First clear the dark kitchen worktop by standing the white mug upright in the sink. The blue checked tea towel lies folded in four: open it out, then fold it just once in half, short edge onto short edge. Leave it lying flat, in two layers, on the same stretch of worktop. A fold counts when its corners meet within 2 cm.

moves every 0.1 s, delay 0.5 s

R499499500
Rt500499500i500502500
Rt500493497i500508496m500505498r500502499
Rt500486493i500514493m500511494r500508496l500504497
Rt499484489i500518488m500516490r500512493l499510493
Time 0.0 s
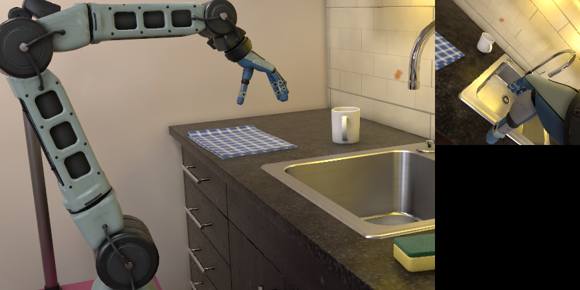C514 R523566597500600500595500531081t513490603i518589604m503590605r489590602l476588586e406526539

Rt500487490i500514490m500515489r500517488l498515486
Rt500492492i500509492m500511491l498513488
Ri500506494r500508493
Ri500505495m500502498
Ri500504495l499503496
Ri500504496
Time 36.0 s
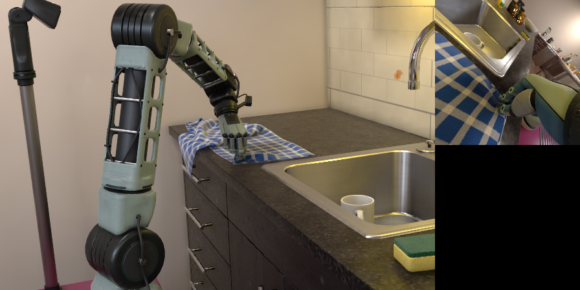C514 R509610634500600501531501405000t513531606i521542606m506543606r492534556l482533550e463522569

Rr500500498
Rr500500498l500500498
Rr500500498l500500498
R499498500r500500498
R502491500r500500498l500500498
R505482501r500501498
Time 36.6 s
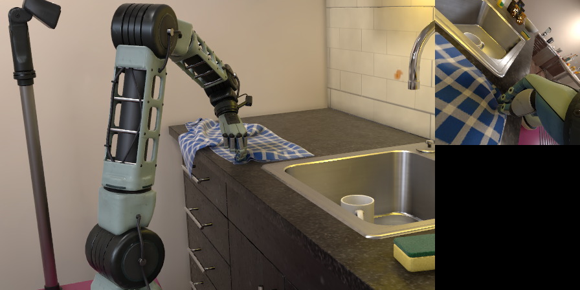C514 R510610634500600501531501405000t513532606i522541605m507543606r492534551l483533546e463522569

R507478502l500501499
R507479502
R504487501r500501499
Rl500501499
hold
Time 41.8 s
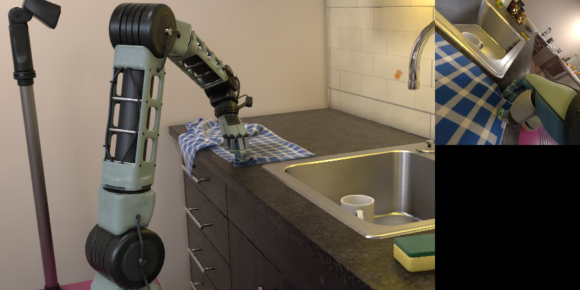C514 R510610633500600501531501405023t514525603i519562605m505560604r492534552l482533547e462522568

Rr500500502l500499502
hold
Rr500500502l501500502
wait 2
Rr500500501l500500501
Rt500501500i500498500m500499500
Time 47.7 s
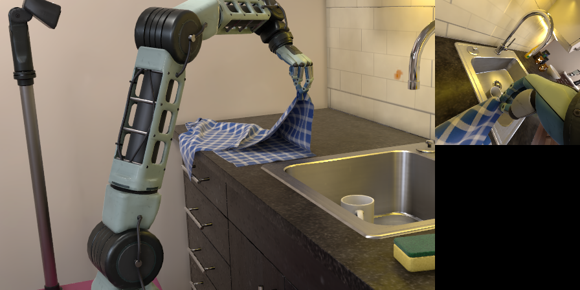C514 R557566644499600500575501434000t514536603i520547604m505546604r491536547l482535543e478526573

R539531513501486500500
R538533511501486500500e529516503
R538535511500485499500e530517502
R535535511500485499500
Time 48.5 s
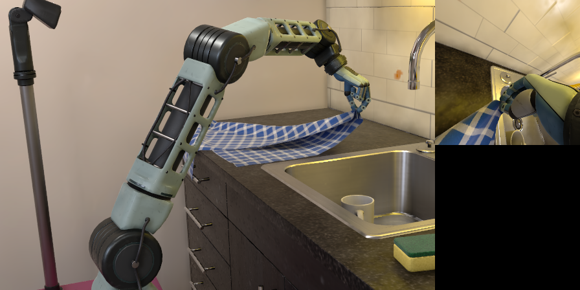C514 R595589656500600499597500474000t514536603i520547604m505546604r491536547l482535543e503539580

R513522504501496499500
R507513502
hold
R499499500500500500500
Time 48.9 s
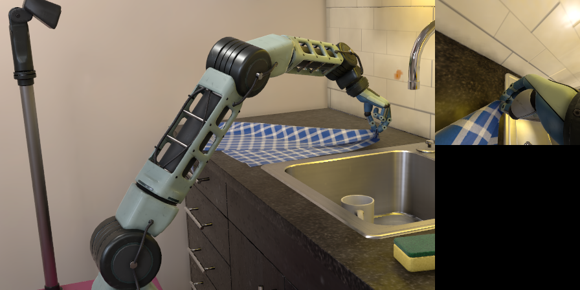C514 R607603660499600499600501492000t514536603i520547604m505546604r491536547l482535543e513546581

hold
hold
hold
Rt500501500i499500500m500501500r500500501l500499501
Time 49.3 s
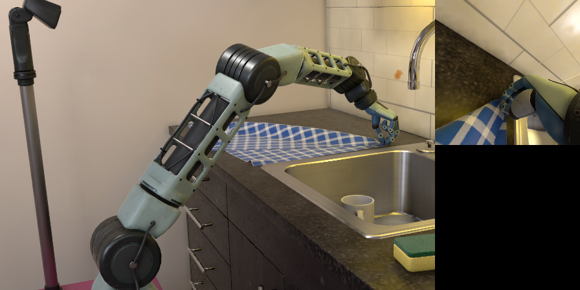C514 R611610662500600500600500496000t514536603i520548605m505546604r491536547l482535543e516549582

Rt499489502i500508501m500510501r500499503l501497503
Rt499481502i500514501m500516501r500498507l501498506
Rt499480501i500513500m500514500r500499504
Rt499483500m500508500l500500503
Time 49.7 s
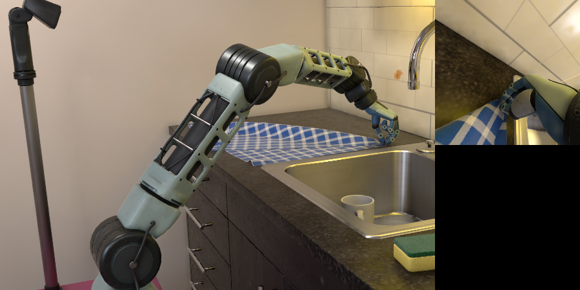C514 R611610662500600500600500496000t514536603i520548605m505546604r491536547l482535543e516549582

Rt500487500r500500502
Rt500491500l500500501
R499496500l500500501
R497478500t500497500r500500501
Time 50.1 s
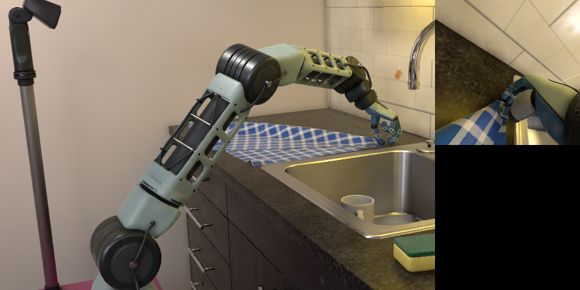C514 R611610662500600500600500496025t513522604i520560606m506560605r491534553l482533548e516549582

R492461501500499500500t500501500r500500501e494493496
R480463502500493500500t500505500e488487488
R469475502500487500500t500506500
R458485503500484500500
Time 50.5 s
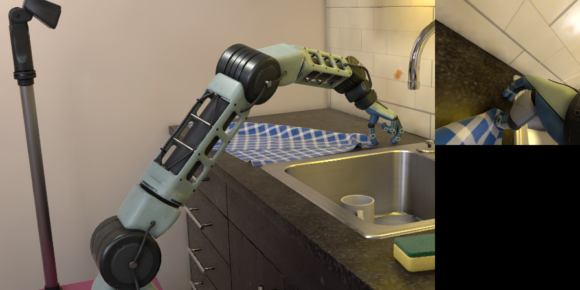C514 R611609662500600500600500496040t512510604i520563605m506563605r491534554l482533550e516549582

R452490503500482500500
R450492503500482500500
R451493503500482500500
R452493503500482500500
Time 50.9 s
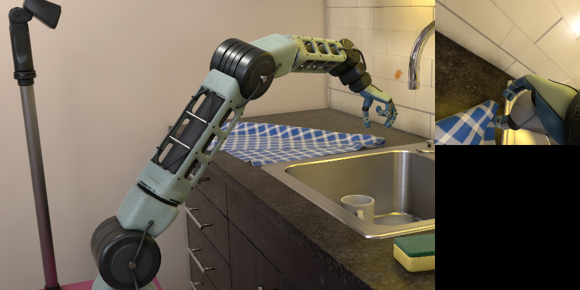C514 R603596662500600500600500506037t512513604i520563605m506563605r491534555l482533550e511543577

R451493502500483501500e475485480
R451494503500483501500e477487481
R451495503500482500500
R450495504500482500500
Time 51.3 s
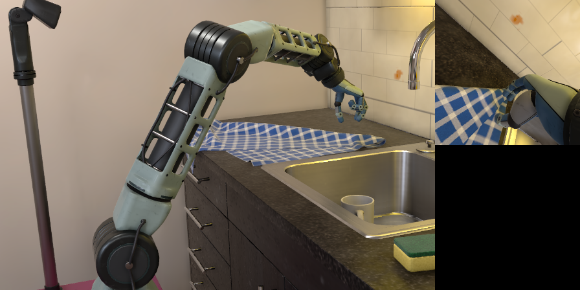C514 R582593664501600500594500533035t512515604i520563605m506563605r491534555l482533550e497533568

R450497504500482501500
R451500503500483501500
R451502504500483500500
R452504505500482500500e482495489
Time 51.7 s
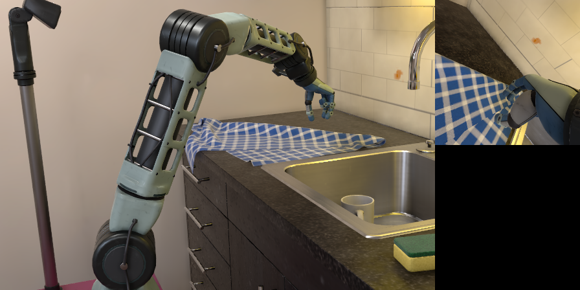C514 R561591665501600500582500557035t512515604i520563605m506563605r491534555l482533550e486527560

R452505504500482501500
R453505504500483501500
R451506505500482501500
R452507504500482501500e496499489
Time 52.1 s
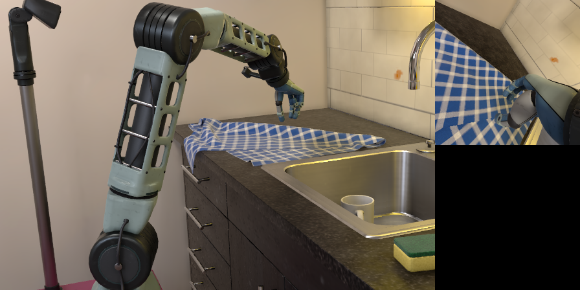C514 R539591667501600500564500577035t512515604i520563605m506563605r491534555l482533550e474523556

R453507505500483500500e505501487
R452507505500482500500e511502487
R455506504500484501500
R472503502500490501500
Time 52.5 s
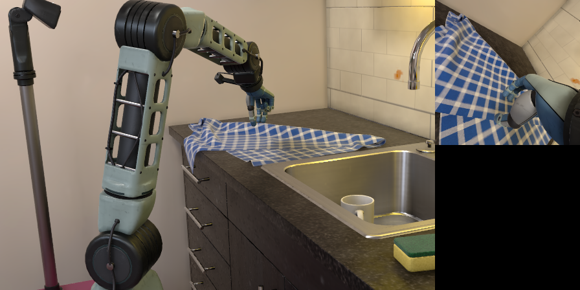C514 R518594668500600500541500591035t512515604i520563605m506563605r491534555l482533550e467521552

hold
hold
hold
R497509506500492500500e511503507
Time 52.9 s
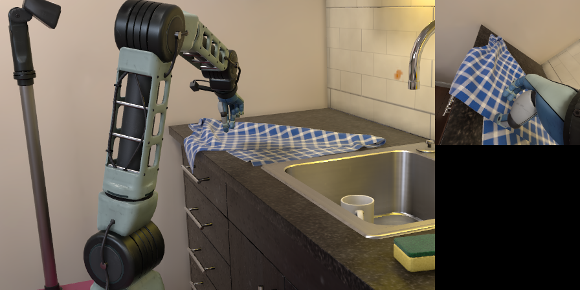C514 R500597670501600500518500598035t512515604i520563605m506563605r491534555l482533550e468521548

R494518513500484500500e529508513
R493522515500483500500
R495522513500485500500
R497521508500491500500
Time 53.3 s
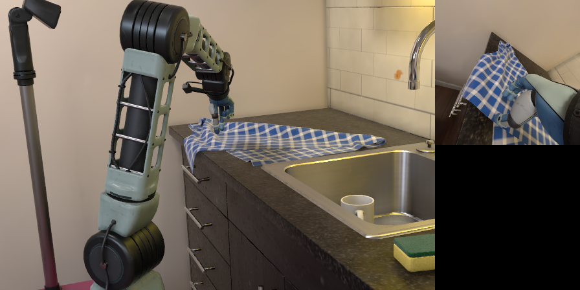C514 R496597671500600500513500599035t512515604i520563605m506563605r491534555l482533550e471522547

R499517502
R499509499
R499503499
Rt501505500i500498500m500498500r500500499
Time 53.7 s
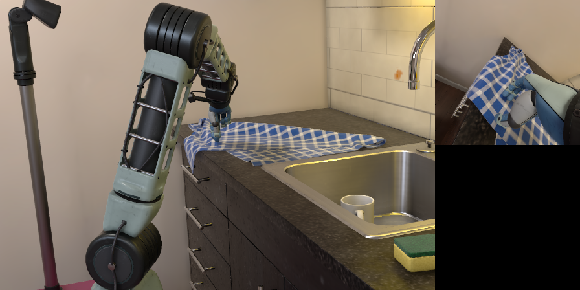C514 R493606676500600499489501599035t512515604i520563605m506563605r491534555l482533550e486526552

Rt501510499i499496500m500496500r500500497l501500498
Rt501511498i499495499m500495499
hold
Rt500503500i500497500m500498500r500500498l500500498
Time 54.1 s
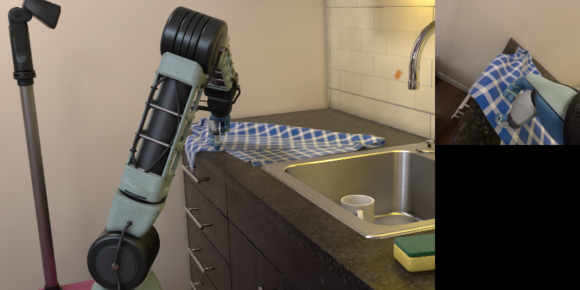C514 R493610677500600500487500599035t512515604i520563605m506562604r491534555l482533550e489528554

Rt500498501i500499501r500500498
Rm500500501l500500498
Rt500497501m500500501r500501499l500501499
R499501499t500497501r500501501l500501500
R499500498t500499501i500499500m500499501l500500501
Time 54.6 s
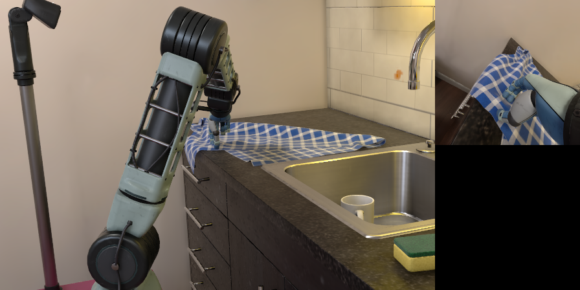C514 R493611677500600500487500599021t513525603i519559604m506558603r491534552l482533548e489528554

Rt500505499i500496499m500497500r500500501
Rt500509498i500494499m500494499r500500498l500500499
Rt501509498i500494499
Rm500496499l501501498
Rt500505499i500497500m499497500r500501498l501501498
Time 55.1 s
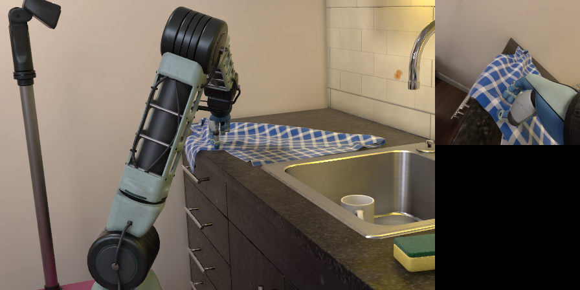C514 R493610677500600500487500599023t513523604i519559605m506558604r492535551l482534546e489528554

Ri500497500m499497500
Rt500504499m500496500r500501498
Rt500504499i500497499m500496499l500501499
Rt500504499i500497499m500496499
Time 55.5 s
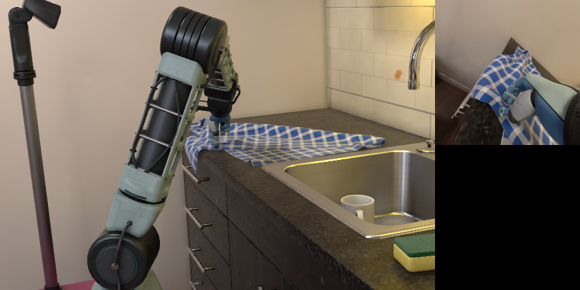C514 R493610677500600500487500599010t513531602i519553604m506553604r492535550l482534545e489528554

hold
Rt500503499i500497500m500498500
hold
Rm500498500
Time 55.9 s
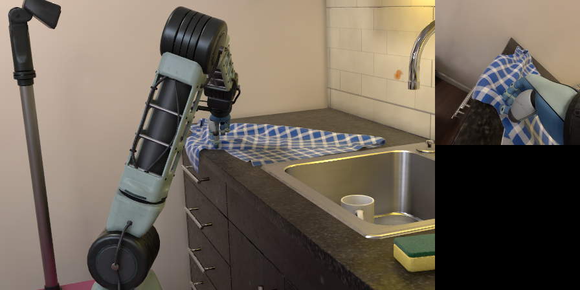C514 R493610677500600500487500599003t514534602i519550604m505549604r492536548l482535543e489528554

Rt500504499i499497499m500497499
hold
hold
Ri500497499
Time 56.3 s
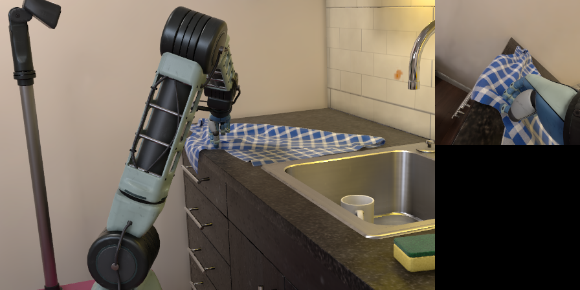C514 R493610677500600500487500599001t514535602i520549604m505548604r492536547l482536543e489528554

hold
hold
hold
R502490502
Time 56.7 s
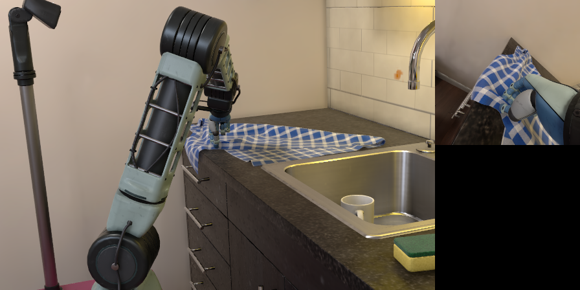C514 R493610677500600500487500599001t513535602i519549604m505547604r492536547l482536543e489528554

R505481503
R506478504
R506479504
R504486502
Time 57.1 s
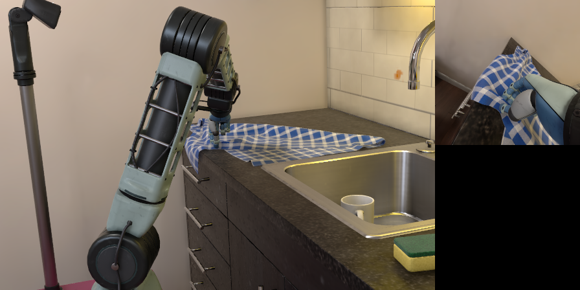C514 R493610677500600500487500599001t514535602i520549604m505547604r492536547l482536543e489528554

Rt500505498
Ri499497499
hold
hold
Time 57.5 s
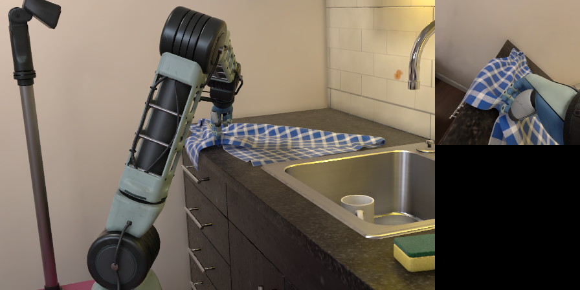C514 R496602679500600500487500599001t514535602i520548604m505547604r492536547l482536543e489527553

hold
hold
hold
hold
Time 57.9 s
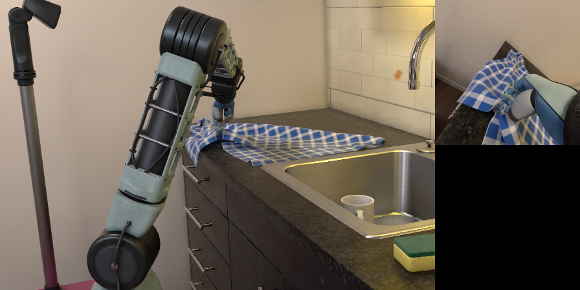C514 R496601679500600500487500599000t513535602i519548604m505547604r492536547l482536543e489527553

hold
R493512497t501508497i499495498m500496498
R489523494t502518492i498490497m499491496l500499500
R491522495t503524487i498487495m499488494
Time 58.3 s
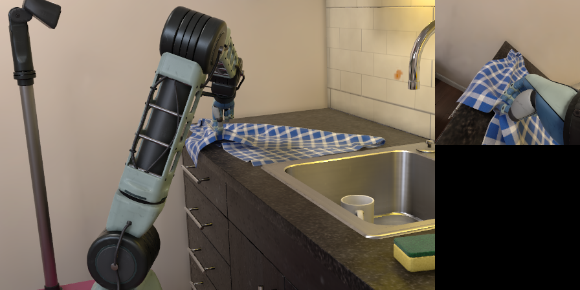C514 R496601679500600500487500599000t513535602i519548604m505547604r492536547l482536543e489527553

R495515497
R498507499t502514493i499493497m501496497r500500501l500500501
Rt500495500i500506500m502508501r500499503l500499503
Rt500481502i501515501m501517502r500499505l500499504
Rt499477503i501517501m500518502r500499504
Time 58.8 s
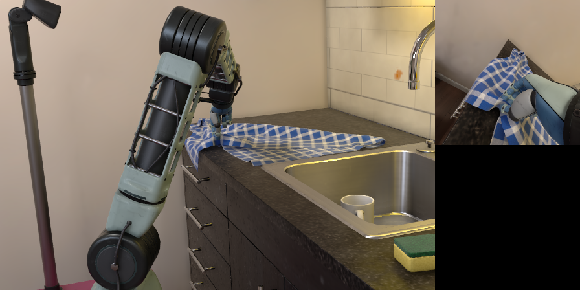C514 R494608677500600499487500599000t513535602i519548605m504546603r492536547l482535543e489527554

Rt500483502i501516501m500515501
Ri500511500m500511501r500500502l500500501
Rl500500501
Rt500497500r500499503l501499503
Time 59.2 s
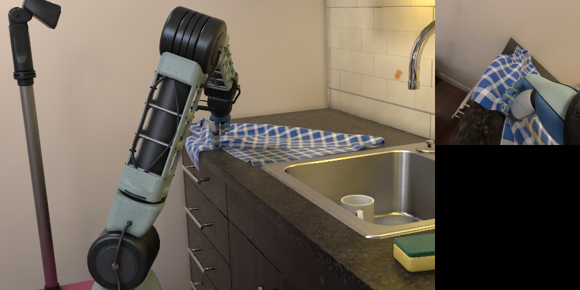C514 R493610677500600500487500599004t513534602i519550604m505550604r492535549l482534545e489527554

hold
R499499500t500501500i500502500
R499495500t500507499i500497500m500499500r500500499l500500499
R499490500t501513498i500493500m500495499r500500498l500500498
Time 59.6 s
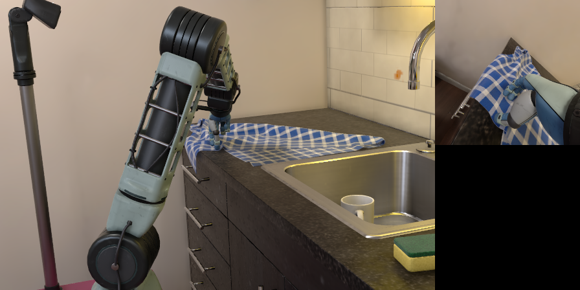C514 R493610677500600500487500599039t513515604i520567605m505566605r492534553l481534547e489527554

R499486500t501517496i499490499m500491498r500500497
R499486499500498500500t501512498m500493499l501500498
R498492499500492500500t499493502i500501500m500502501r500500502l500500502
R497498498500485500500t499486503i501501501m500502502r500500502l500500502
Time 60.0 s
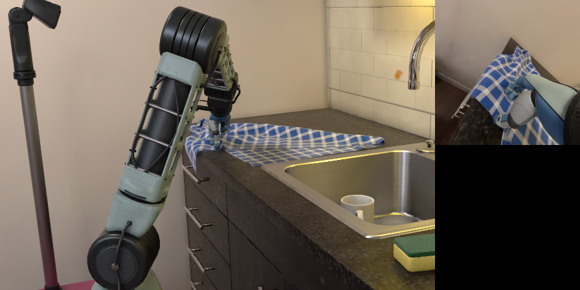C514 R493610677500600500487500599042t513515604i520571605m505568605r492533556l482533550e489527554

R496500498500481500500
R496501498500481500500r500500501
R496501498500481500500
R497501498500482500500
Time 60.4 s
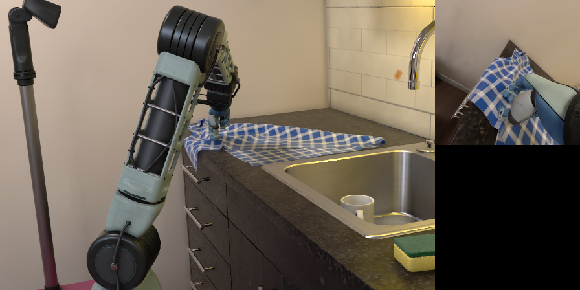C514 R493605677500600500484500599017t514531602i519561604m505560604r492533553l482533548e490528552

R498499499500489500500
R498499499
hold
hold
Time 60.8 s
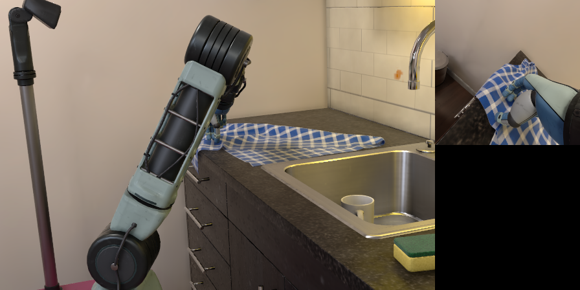C514 R492605676500600500458500591033t513517604i520562605m505562605r492533555l482533550e507536552

R496505505
R494511508
R495511506
R498508502
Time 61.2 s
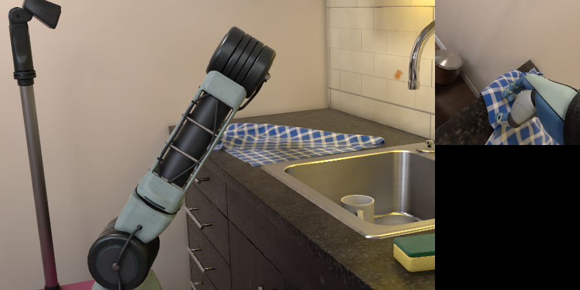C514 R491606676500600500446500584033t513517604i520562605m505562605r492533556l482533550e512540553

R499504500
hold
hold
hold
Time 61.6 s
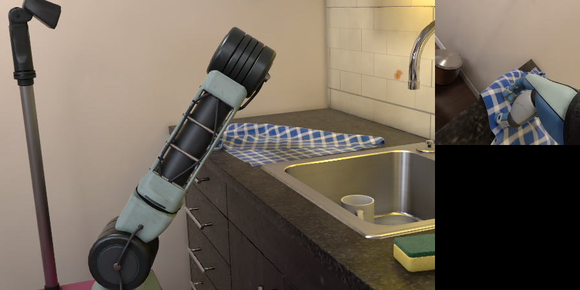C514 R490609678500600500446500584033t513516604i520562605m505562605r492533556l482533550e512540556

Rm500501500
Rt500501500
Rm501501500
hold
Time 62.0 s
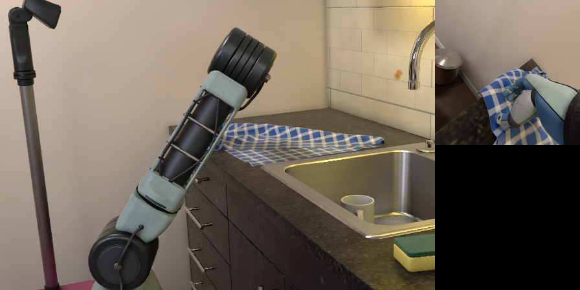C514 R490610678500600500446500584033t513516604i520562605m505562605r492533556l482533550e512540556

hold
hold
hold
Rm500501501
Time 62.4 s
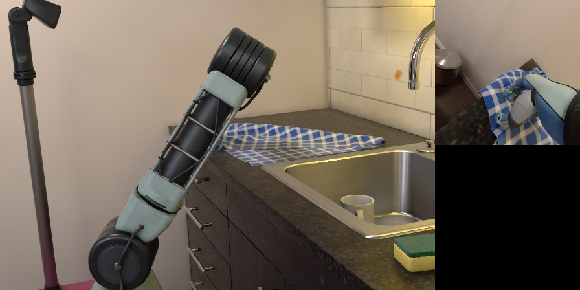C514 R490610678500600500446500584033t513516604i520562605m505562605r492533556l482533550e512540556

hold
Ri499500500
Rm499501500
R499500500t500505500i500495500m499495500
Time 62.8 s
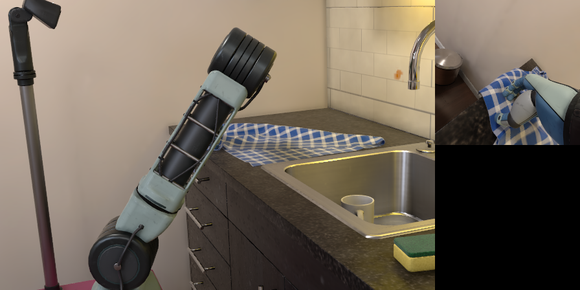C514 R490610678500600500446500584033t513516604i520562605m506562605r492533556l482533550e512540556

Rm500495500
Rt500505500i500495500
Rt500504500i500495500m500495500
Rt500504500i500495500m500495500
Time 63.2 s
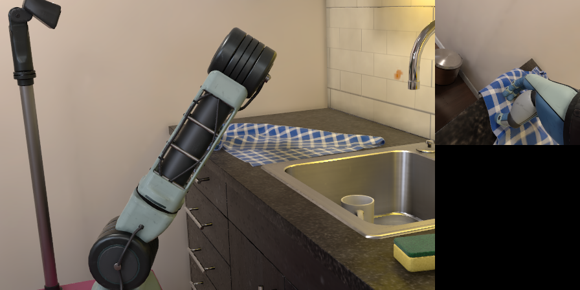C514 R490610678500600500446500584033t513516604i519562605m506562605r492533556l482533550e512540556

Rt500505500i500495500m500495500
Rt500505500i500495500m500495500
Rt500505500i500495500m500495500
Rt500505500i500494500m500495500
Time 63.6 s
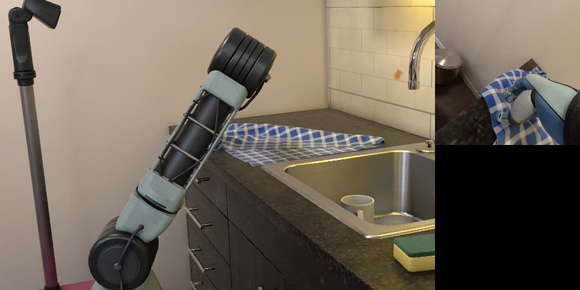C514 R490610678500600500446500584023t513521605i520556605m505557605r492533556l482533550e512540556

Rt500506500i500494500m500495500
Rt500506500i500494500m500495500
Rt500506500i500494500m500495500
Rt500507500i500493499m500494500
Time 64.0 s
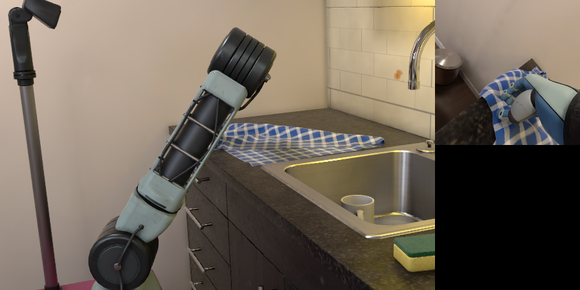C514 R490610678500600500446500584013t512525605i520550606m505550605r492533556l482533550e512540556

Rt500508499m500494499
Rt500506498m500497499
Rt501512496i498494498m499494497r500501499l500500499
R498502499t501517494i497492497m499492496r500500497l500500498
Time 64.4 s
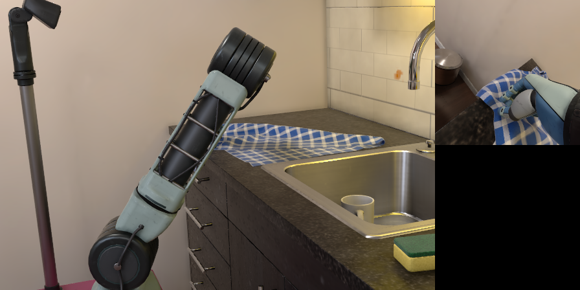C514 R490610678500600500446500584002t513529605i520544606m505545606r492533556l482533550e512540556

Rt501518494m499492496l501500498
Rr500500498l501500498
Rr500500498l501501498
Rr500500498l500500498
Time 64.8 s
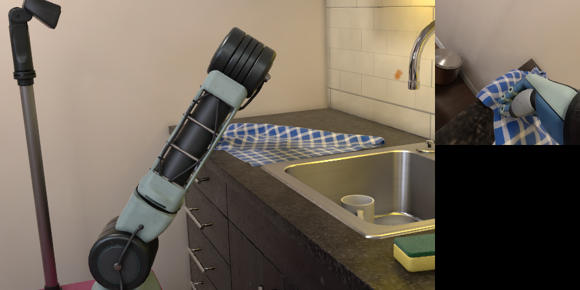C514 R490610678500600500446500584000t513529606i521541605m506543606r492534555l482533550e512540556

Rr500500498l500500498
Rr500500498l500500498
R499499500r500500498
R502491501r500500498l500501498
R505483502r499501498
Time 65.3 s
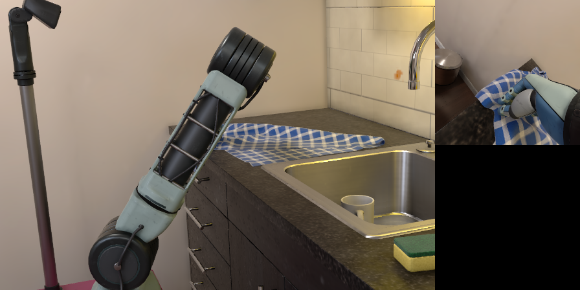C514 R490610678500600500446500584000t513529606i521540605m506543606r492533551l482533546e512540556

R506478503
R506479503l500501499
R503488502r500501499
R500495500
Rr500501499
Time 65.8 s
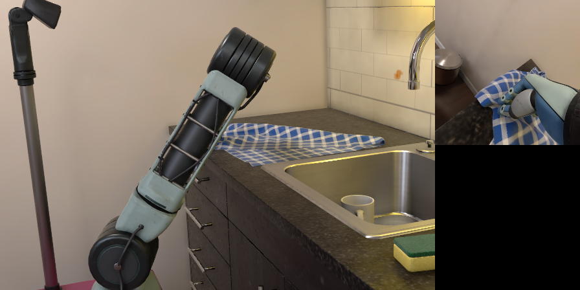C514 R491606679500600500446500584000t513529606i521540605m506543606r492534548l482534544e512540556

Rr500501500
hold
R499499500r500501500
hold
